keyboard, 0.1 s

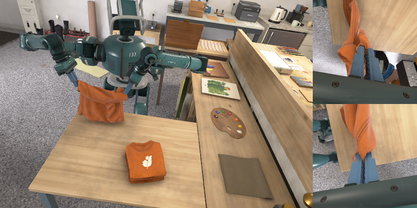R -322 549 815, 42 90 -11, -8 -8 -99, 3. L -80 549 793, -43 90 -5, -8 -9 -99, 5. Base. Camera 802, 7 61 79, 99 -12 0

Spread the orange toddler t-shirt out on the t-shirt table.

R> a1 f14 s13 k1 j1 z2 L> a2 f14 s13 k1 l1 z2
